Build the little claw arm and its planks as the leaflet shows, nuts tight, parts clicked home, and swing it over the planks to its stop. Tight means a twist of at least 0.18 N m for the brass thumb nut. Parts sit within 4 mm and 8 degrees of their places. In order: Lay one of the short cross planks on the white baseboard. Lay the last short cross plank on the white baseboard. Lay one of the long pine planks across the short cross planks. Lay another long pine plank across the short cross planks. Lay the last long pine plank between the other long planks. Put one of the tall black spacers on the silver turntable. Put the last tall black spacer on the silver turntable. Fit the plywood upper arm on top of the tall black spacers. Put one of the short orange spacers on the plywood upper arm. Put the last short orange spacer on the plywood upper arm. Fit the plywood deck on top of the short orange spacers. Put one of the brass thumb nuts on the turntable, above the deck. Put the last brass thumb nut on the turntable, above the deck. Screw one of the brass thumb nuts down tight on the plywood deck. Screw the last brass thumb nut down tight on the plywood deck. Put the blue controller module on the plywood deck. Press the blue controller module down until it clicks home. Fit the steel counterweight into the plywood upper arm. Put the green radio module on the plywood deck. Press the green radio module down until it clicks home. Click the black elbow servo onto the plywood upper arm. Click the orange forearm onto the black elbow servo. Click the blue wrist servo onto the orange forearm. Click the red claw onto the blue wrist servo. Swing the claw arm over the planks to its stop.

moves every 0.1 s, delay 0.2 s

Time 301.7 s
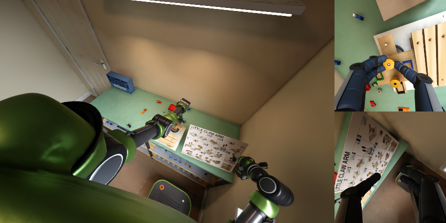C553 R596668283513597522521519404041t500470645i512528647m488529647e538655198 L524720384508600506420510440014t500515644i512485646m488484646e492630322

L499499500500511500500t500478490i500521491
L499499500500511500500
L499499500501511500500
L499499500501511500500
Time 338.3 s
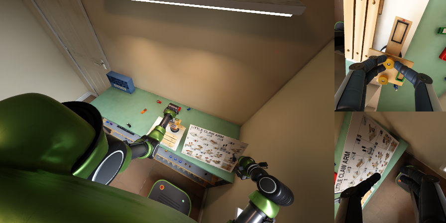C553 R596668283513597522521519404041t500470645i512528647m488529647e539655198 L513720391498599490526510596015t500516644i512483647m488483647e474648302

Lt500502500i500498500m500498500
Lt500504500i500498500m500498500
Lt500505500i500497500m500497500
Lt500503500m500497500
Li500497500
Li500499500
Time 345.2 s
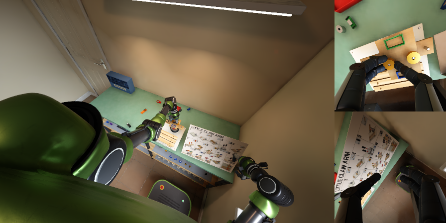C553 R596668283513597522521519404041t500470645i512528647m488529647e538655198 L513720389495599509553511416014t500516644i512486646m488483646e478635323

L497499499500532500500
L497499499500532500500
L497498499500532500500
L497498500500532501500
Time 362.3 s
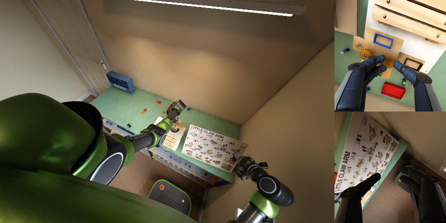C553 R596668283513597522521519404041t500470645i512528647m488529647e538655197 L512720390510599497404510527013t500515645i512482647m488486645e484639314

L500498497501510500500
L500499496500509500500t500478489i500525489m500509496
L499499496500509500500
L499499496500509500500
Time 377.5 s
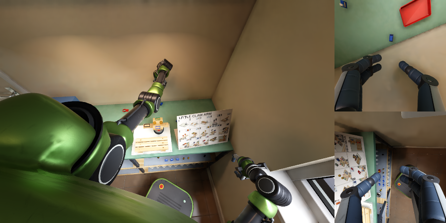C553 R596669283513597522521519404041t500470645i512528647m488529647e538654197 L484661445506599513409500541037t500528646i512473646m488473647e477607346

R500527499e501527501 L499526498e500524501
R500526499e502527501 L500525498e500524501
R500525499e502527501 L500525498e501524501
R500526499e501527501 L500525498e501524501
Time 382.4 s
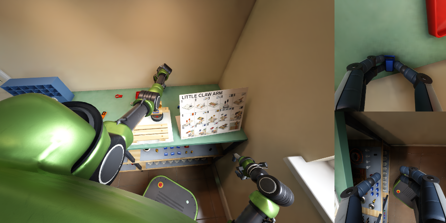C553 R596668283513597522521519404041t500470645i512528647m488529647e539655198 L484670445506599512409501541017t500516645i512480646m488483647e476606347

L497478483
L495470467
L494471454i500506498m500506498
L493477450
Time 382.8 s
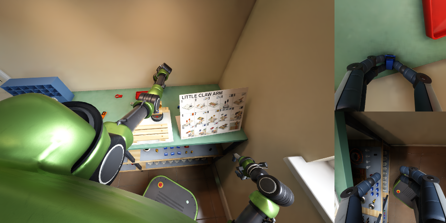C553 R596668283513597522521519404041t500470645i512528647m488529647e539655197 L483666442506599512409500541011t500513644i512483646m488486646e475615342

L494483456
L496490471i500504499
hold
hold
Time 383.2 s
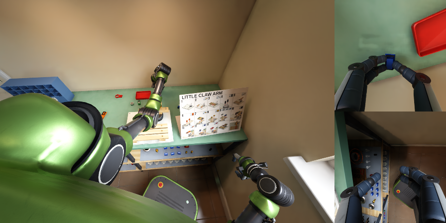C553 R596668283513597522521519404041t500470645i512528647m488529647e539655198 L481658427506599513409500541010t500513644i512484646m488486646e473629332

hold
R500500499
hold
R500497499 L500496499
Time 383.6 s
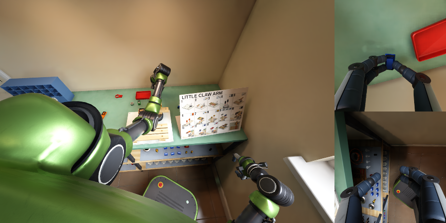C553 R596668283513597522521519404041t500470645i512528647m488529647e539655198 L481658425506599512409500541010t500513644i512484646m488486646e473629331

R500491499e501492501 L500490499e500491500
R500483499e501484501 L500483499e500483500
R500476499e501476501 L500475499e500476500
R500470499e502475502 L500470499e501473501
R500469499e503475502 L500468499e501472502
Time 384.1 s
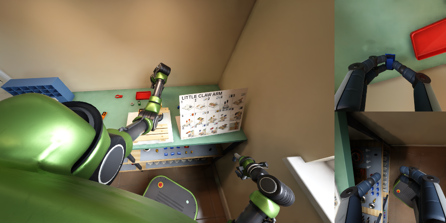C553 R596667283513597522521519404041t500470645i512528647m488529647e539654198 L481658425506599512409500541010t500513644i512484646m488486646e473628331

R500471499e502475502 L500470499e501473501
R500474499e501475501 L500472499e500474501
R500474499e501475501 L500473499e500474500
R500474499e501475501 L500473499e500474501
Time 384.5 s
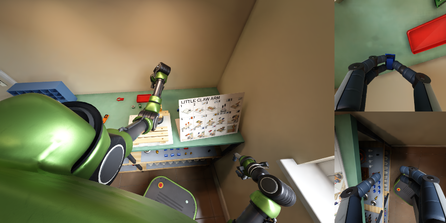C553 R596666283513597522521519404041t500470645i512528647m488529647e539654198 L481656425506599512409500541010t500513644i512484646m488486646e474627331

R500475499e501475500 L500475499e500474500
R500474499e501475501 L500473499t500495499m500507498e500474500
R500474499e501474501 L500474499e500474500
R500473499e501474501 L500473499e500473500
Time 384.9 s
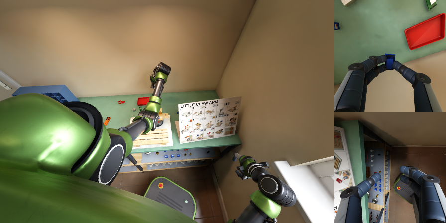C553 R596666283513597522521519404041t500470645i512528647m488529647e539654198 L481656425506599512409500541010t500513644i512484646m488486646e474627331

R500474499e500474500 L500474499e500473500
R500474499e500474500 L499473499e500473500
R500476499e500474500 L499474499e500474500
R500479499e499474499 L500477499e500475499
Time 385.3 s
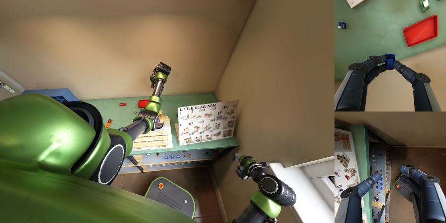C553 R596666283513597522521519404041t500470645i512528647m488529647e539654198 L481656425506599512409500541010t500513645i512484646m488486646e474627331

R500485499e498478498 L500484499e500480499
hold
hold
hold
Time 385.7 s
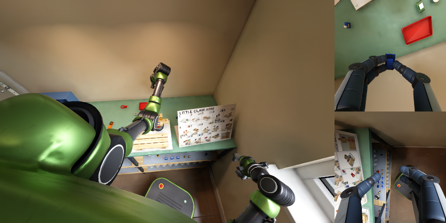C553 R596668283513597522521519404041t500470645i512528647m488529647e539654198 L481658425506599512409500541010t500513645i512484646m488486646e473628331

Lt500493498i500505499m500507497
hold
hold
L500500487500505501500
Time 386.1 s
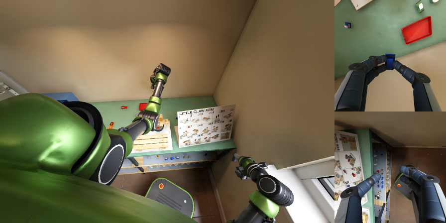C553 R596668283513597522521519404041t500470645i512528647m488529647e539655197 L481658425506599512409500541010t500513645i512485646m488487646e473629331

L500502475500511502500
L501504463499517503500
L501504457498521503500
L501505453498522503500
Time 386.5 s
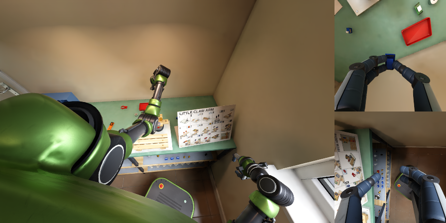C553 R596668283513597522521519404041t500470645i512528647m488529647e539655197 L481659419505599512413499550010t500513645i512485646m488486646e473634325

L500506452498523503500
L500506452498523502500
L500506452498523502500
L500506452497523502500
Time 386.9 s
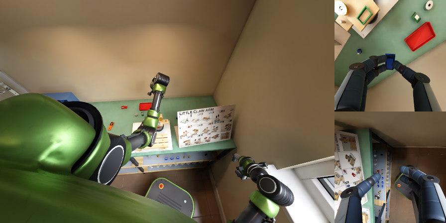C553 R596668283513597522521519404041t500470645i512528647m488529647e539655198 L481661403504600508430497571010t500513645i512485646m488486646e470645311

L501506452497523502500
L501505452497523502500
L501505452498523502500
L500506452498524501500
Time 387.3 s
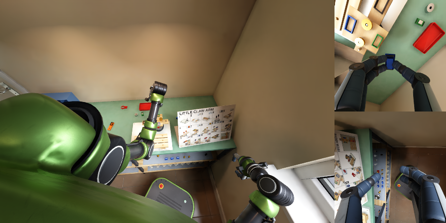C553 R596668283513597522521519404041t500470645i512528647m488529647e539655198 L481663387504600504452498588010t500513645i512485646m488486646e467651297

L500506452497524501500
L500507452497523501500
L501508454497522501500
L501510460497519500500
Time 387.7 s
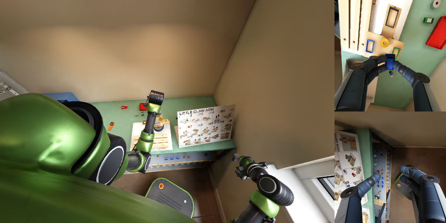C553 R596668283513597522521519404041t500470645i512528647m488529647e539655198 L482665370502600501479500598010t500513645i512485646m488486646e462656283

L500511469498514500500
L500509481498508500500
hold
hold
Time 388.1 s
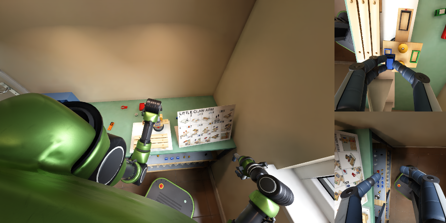C553 R597668284513597522521519404041t500470645i512528647m488529647e539655198 L482669359502600498497502600010t500513645i512485646m488486646e459657272

hold
hold
R499499498 L498499500499499495500
L496499500498499492500
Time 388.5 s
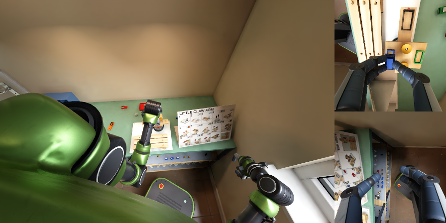C553 R597668284513597522521519404041t500470645i512528647m488529647e539655198 L482670358502600497498503600010t500513645i512485646m488486646e459657272

L496501500498499492500
L498504500
L500506500
L500506499
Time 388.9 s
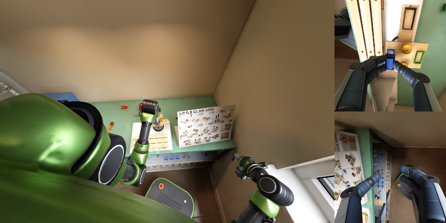C553 R596668283513597522521519404041t500470645i512528647m488529647e539655198 L481670359510599495497505600010t500513645i512485646m488486646e459657272

L500506499
L499506499
L499504499
hold
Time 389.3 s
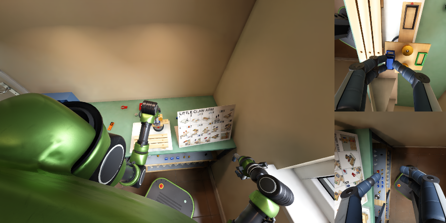C553 R596668283513597522521519404041t500470645i512528647m488529647e539655198 L481673359510599495497505600010t500513645i512485646m488486646e458657270

L500500499
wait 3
L500501498
L500502498500499500500
L500503498
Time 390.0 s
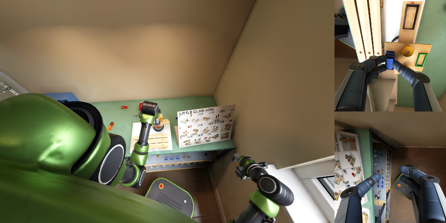C553 R596668283513597522521519404041t500470645i512528647m488529647e539655198 L481673359510599495497505600010t500513645i512485646m488486646e458657270

L500504499
L500504499
L499505499
L499505499
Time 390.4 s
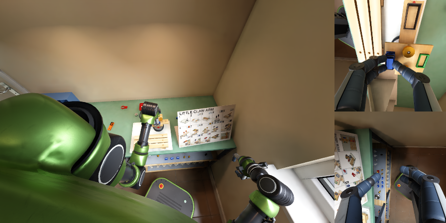C553 R596668283513597522521519404041t500470645i512528647m488529647e539655198 L482675359510599495496505600010t500513645i512485646m488486646e458658269

L500505499
L500499499
hold
hold
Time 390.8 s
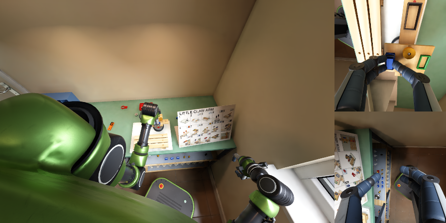C553 R596668284513597522521519404041t500470645i512528647m488529647e539655198 L481676359510599495496505600010t500512645i512485646m488486646e458658269

hold
hold
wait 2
Lt500497499i500502499m500504499
Lt500501500i500499500m500499500
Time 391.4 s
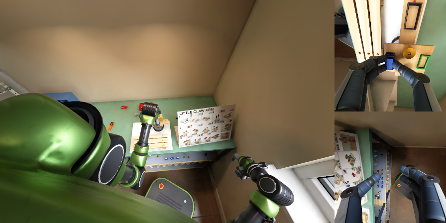C553 R596668283513597522521519404041t500470645i512528647m488529647e539655198 L481675359510599495496505600012t500514645i512483646m488485647e458658269

Lt500502500i500498500m500498500
Lt500503500i500497500m500497500
Lt500504500i500496500m500496500
Lt500510500i500492500m500492500
Li500494500
Lt500507500i500497500
Li500499500
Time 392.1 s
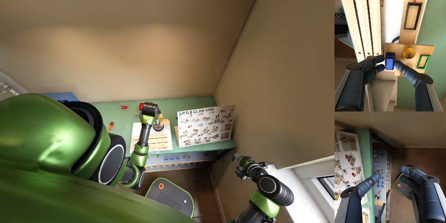C553 R596668283513597522521519404041t500470645i512528647m488529647e539655198 L481675359510599495496505600024t500520645i512478646m488480646e458658269

hold
L500497499
L500493499
L500490499
L499488499
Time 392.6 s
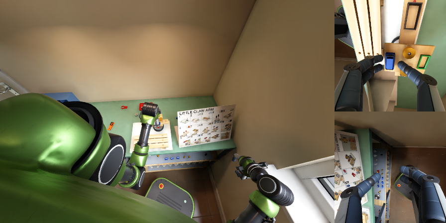C553 R596668283513597522521519404041t500470645i512528647m488529647e539655198 L481675359510599495496505600031t500525645i512476646m488476647e458658269

L500490491502500504500
L502494478505500509500
L502498474505500510500
L501501481
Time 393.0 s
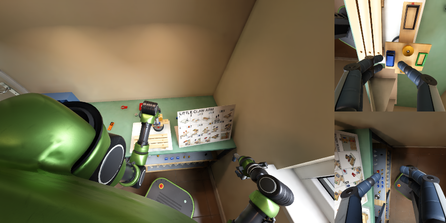C553 R596668283513597522521519404041t500470645i512528647m488529647e539655198 L481672357508600496496504600031t500525645i512476646m488476647e458658268

hold
L500501498500500501500
hold
hold
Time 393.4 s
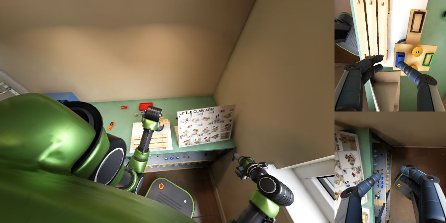C553 R596668284513597522521519404041t500470645i512528647m488529647e539655199 L482672352500600500496500600031t500525645i512476646m488476646e456658264

hold
hold
L499501499
L499503499
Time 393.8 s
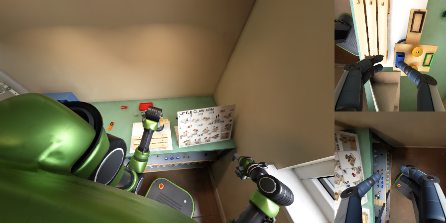C553 R596668283513597522521519404041t500470645i512528647m488529647e539655198 L482672352500600500496500600031t500525645i512476646m488476646e456658263

L499506499500500499500
L499506499
L499507499
L500509499
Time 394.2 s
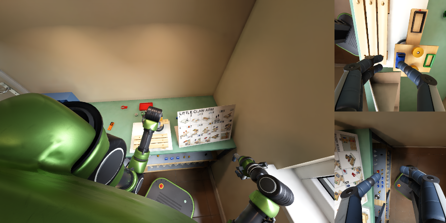C553 R596668283513597522521519404041t500470645i512528647m488529647e539655198 L482673352500600500496500600031t500525645i512476646m488476646e456658263

L500511499
L500513499
L500514499t500502502
L500515498
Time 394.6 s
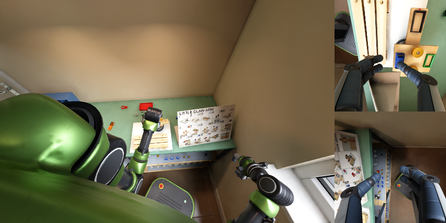C553 R596668284513597522521519404041t500470645i512528647m488529647e539655199 L482674353500600502496498600030t500523644i512476646m488476646e456658262

L500500500499500500500t500504503
L500500500499500500500t500505503
Lt500505503
hold
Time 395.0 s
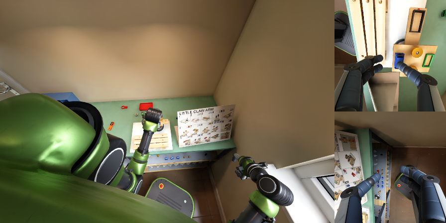C553 R596668284513597522521519404041t500470645i512528647m488529647e539655199 L482674353500600503496497600030t500523645i512476646m488476646e455658262

Lt500506502
Lt500507502
L499500500
L499495501
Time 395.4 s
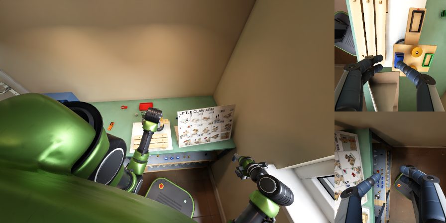C553 R596668284513597522521519404041t500470645i512528647m488529647e539655199 L482673353500600503496497600030t500523646i512476646m488476646e456657262

L499491501t500507501
Lt500502500
L500495499t500497498
hold
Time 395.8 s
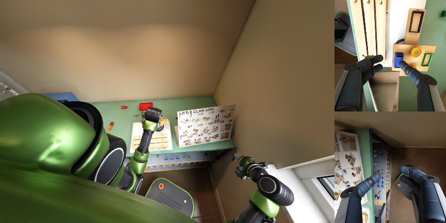C553 R596668283513597522521519404041t500470645i512528647m488529647e539655198 L482672353500600503496497600036t500530647i512476646m488476646e456658263

Lt500496499
hold
L496497503500499500500t500504500i500495500m500495500
L487492511500497500500
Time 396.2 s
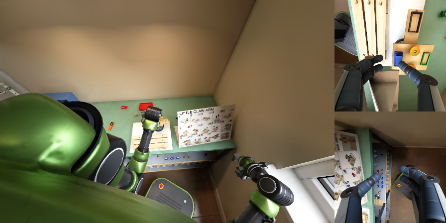C553 R596668283513597522521519404041t500470645i512528647m488529647e539655198 L482671353500600502496498600032t500526646i512476646m488476646e456658263

L475489521500495500500
L463490532500492500500
L454493540499490500500m500499500
L450496544499488500500
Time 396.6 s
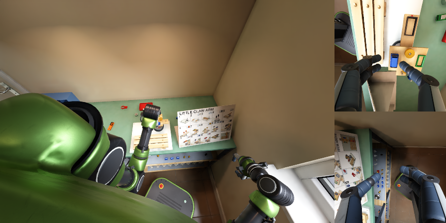C553 R596668283513597522521519404041t500470645i512528647m488529647e539655198 L477669357500600502492498600041t500530646i512472646m488472647e458658269

L449498545500488500500
L449499545500488500500
L449499544500488501500
L449499544500488501500
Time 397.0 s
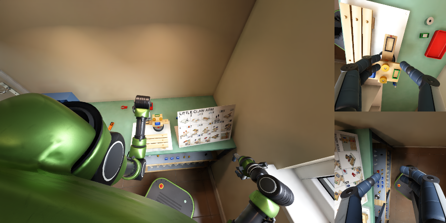C553 R596668283513597522521519404041t500470645i512528647m488529647e539655198 L462667370501600501480499598041t500530646i512471646m488471647e458657279

L449501544500488501500
L450505544501488501500
L453514541501488501500
L460529535500488501500
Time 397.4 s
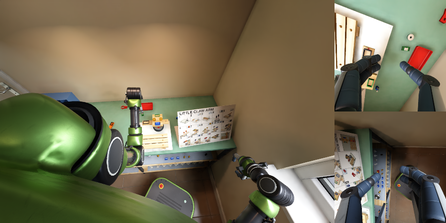C553 R596668283513597522521519404041t500470645i512528647m488529647e539655198 L442668388501600500465500594041t500530646i512471646m488471647e454652297

L470544527500488500500
L481557517500488500500
L490560508501489501500
L497554502501492501500
